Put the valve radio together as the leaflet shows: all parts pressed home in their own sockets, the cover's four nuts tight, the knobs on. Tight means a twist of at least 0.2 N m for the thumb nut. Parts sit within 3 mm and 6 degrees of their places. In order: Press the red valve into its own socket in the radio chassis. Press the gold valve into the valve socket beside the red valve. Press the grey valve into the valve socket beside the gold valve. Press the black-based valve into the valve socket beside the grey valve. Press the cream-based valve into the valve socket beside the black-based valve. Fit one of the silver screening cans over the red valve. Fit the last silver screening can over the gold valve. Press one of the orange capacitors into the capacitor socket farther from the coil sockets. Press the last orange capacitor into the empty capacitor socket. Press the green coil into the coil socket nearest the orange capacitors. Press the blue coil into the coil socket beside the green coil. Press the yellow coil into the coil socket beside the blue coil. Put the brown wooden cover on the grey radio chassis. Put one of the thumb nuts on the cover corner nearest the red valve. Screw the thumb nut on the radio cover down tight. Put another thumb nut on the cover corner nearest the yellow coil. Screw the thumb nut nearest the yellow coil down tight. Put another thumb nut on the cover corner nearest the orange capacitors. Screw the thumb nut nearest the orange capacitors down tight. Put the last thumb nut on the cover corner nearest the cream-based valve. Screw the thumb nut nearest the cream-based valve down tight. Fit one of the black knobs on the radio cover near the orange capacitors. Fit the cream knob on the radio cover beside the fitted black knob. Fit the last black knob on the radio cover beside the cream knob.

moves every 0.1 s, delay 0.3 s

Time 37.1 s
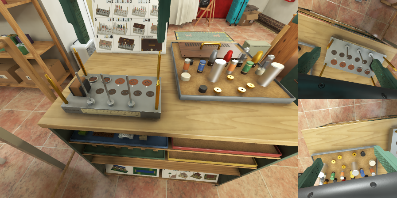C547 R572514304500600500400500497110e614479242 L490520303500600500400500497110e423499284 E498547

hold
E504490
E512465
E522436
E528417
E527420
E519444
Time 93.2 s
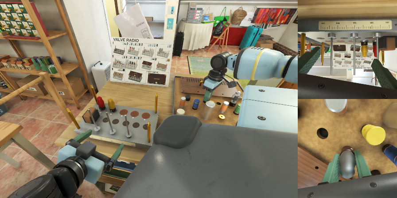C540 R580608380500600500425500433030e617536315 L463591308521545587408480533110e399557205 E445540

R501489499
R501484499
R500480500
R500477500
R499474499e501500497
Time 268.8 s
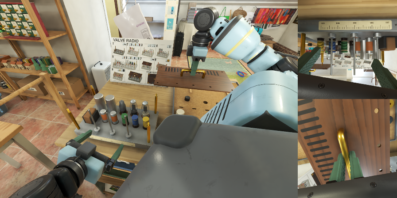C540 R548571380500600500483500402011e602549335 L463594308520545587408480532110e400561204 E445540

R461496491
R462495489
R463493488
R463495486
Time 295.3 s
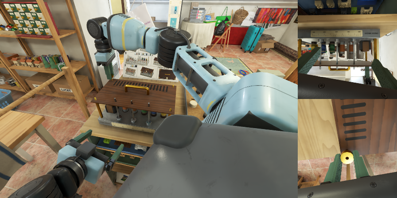C540 R452580388500600500490500400024e520533352 L464595309520545587408480532110e401561206 E445540

R501502500
R501502500
R501502500
R500502500
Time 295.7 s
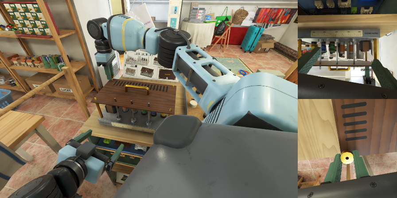C540 R452581389500600500490500400024e520534352 L464595309520545587408480532110e401561206 E445540

R500502500
hold
R500501500
R499501500
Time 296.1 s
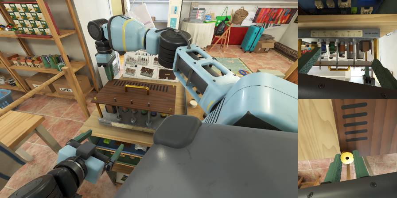C540 R453582389500600500490500400024e520534352 L464595309520545587408480532110e401561206 E445540

R499502500
R500502500
R500502500
R500500500
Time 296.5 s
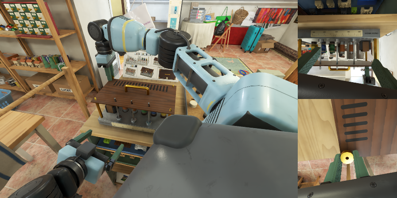C540 R452583389500600500490500400024e520534352 L464595309520545587408480532110e401561206 E445540

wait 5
R500500500500500500514
R500500499500500500508
hold
R500500500
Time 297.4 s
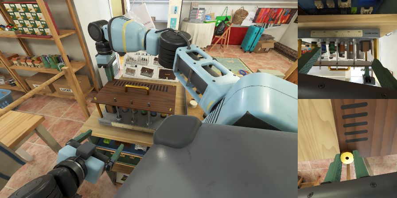C540 R453583388500600500490500400024e520534352 L464595309520545587408480532110e401561206 E445540

hold
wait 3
R501500500500500500497
hold
R500500500500500500497
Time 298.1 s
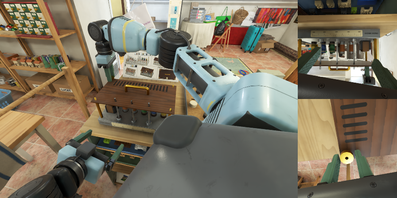C540 R453583388500600500490500400032e520534352 L464595309520545587408480532110e401561206 E445540

hold
R500500500500500500497
hold
R500500499500500500497
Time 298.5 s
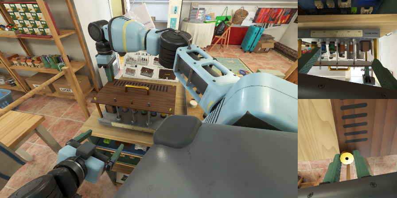C540 R453583388500600500490500400027e521534352 L464595309520545587408480532110e401561206 E445540

hold
R500500500500500500497
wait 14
R500500500500503500500
R500500500500509500500
R500500500500514500500
